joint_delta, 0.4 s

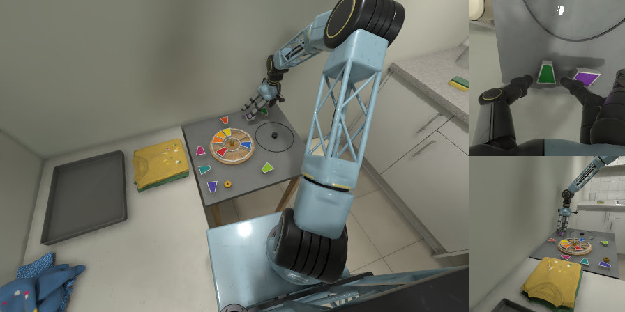R joints 31 49 24 91 -22 38 -106, 804 -184 56, 13 4 -99, -28 96 1, 52, tips 0 -39 176, 30 124 157, 0 36 178, -30 125 157. Torso joints 505. Camera 10 186 824, 55 -13 -83, -23 -97 0

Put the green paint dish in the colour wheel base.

R497501498501499495504501t500499500i500500500m500501500r500500500
